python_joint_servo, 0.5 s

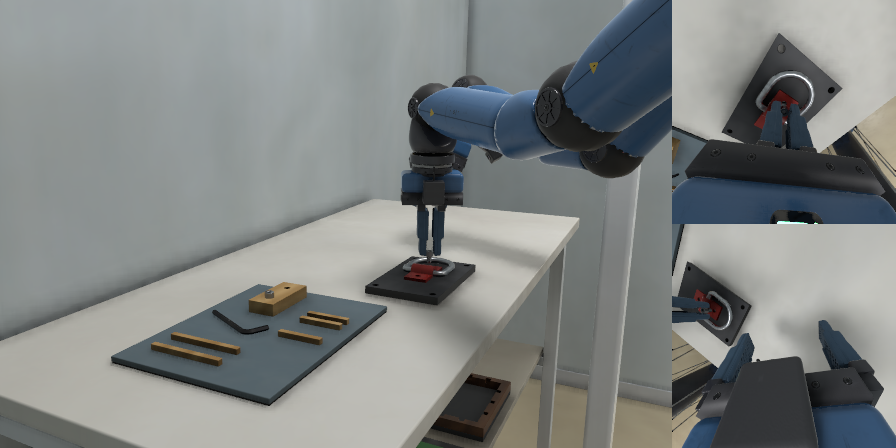R joints 30 32 79 29 -110 -58, 585 -393 934, 21 42 -89, 63 -75 -20, 94. L joints -43 48 46 0 -94 156, 526 -206 895, 0 0 -100, -93 -38 0, 12. Torso joints 681. Camera 240 760 1159, 42 -88 -22, -91 -43 0
right.servo_j([0.531, 0.551, 1.377, 0.514, -1.918, -1.005])
right.gripper.move(0.094)
left.servo_j([-0.757, 0.841, 0.806, 0.000, -1.649, 2.715])
left.gripper.move(0.012)
torso.move(0.681)

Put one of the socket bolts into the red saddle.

left.servo_j([-0.759, 0.840, 0.788, -0.001, -1.633, 2.386])
left.gripper.move(0.000)
